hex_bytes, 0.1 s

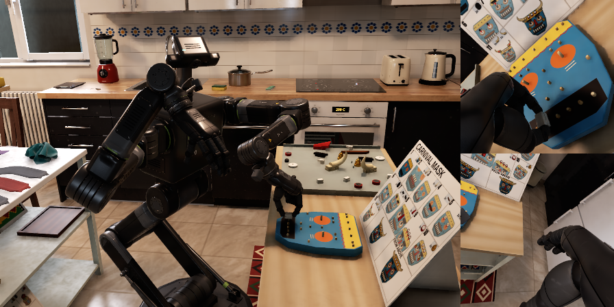R -66 361 921, 0 100 0, 83 0 -56, 96, tips 15 -12 123, 21 106 124, 4 106 125, -13 107 122, -28 104 102. L 160 596 1100, 2 100 7, -99 1 13, 9, tips 15 -30 124, 15 -63 125, 7 -45 62, -10 -43 56, -22 -41 51. Base. Camera 651, -1 34 94, 100 3 0

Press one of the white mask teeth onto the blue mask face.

800800800800800800000800800800800800800800800800800800800800800800804808818800800800FFF800800800800800800800800800800800800800800800800800800
